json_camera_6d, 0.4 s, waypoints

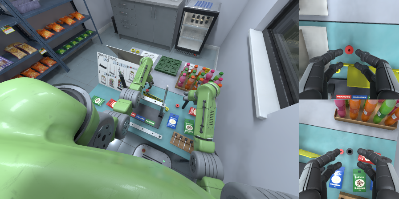R 290 -9 708, 9 10 99, 98 18 -11, 39, tips 19 -28 147, 18 28 146, -18 28 146, -18 -27 146. L -23 -125 914, 0 51 86, 91 35 -21, 28, tips 18 22 147, 18 -22 146, -18 -22 147, -18 22 147. Base. Camera 804, 0 -51 -86
{"right": {"position": [0.290, -0.009, 0.708], "rotation": [0.190, -0.978, 0.083, 0.978, 0.180, -0.108], "gripper": 0.039, "thumb": [0.019, -0.028, 0.147], "index": [0.018, 0.028, 0.146], "middle": [-0.018, 0.028, 0.146], "ring": [-0.018, -0.027, 0.146]}, "left": {"position": [-0.023, -0.125, 0.914], "rotation": [0.406, -0.787, 0.465, 0.914, 0.347, -0.210], "gripper": 0.028, "thumb": [0.018, 0.022, 0.147], "index": [0.018, -0.022, 0.146], "middle": [-0.018, -0.022, 0.147], "ring": [-0.018, 0.022, 0.147]}, "base": [0.000, 0.000, 0.000]}

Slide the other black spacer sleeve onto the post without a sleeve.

{"right": {"position": [0.291, -0.006, 0.714], "rotation": [0.189, -0.978, 0.084, 0.978, 0.180, -0.109], "gripper": 0.035, "thumb": [0.019, -0.025, 0.146], "index": [0.018, 0.024, 0.146], "middle": [-0.018, 0.024, 0.146], "ring": [-0.018, -0.024, 0.146]}, "left": {"position": [-0.023, -0.122, 0.919], "rotation": [0.406, -0.788, 0.462, 0.914, 0.348, -0.209], "gripper": 0.027, "thumb": [0.018, 0.022, 0.147], "index": [0.018, -0.022, 0.147], "middle": [-0.018, -0.022, 0.147], "ring": [-0.018, 0.022, 0.147]}, "base": [0.000, 0.000, 0.000]}
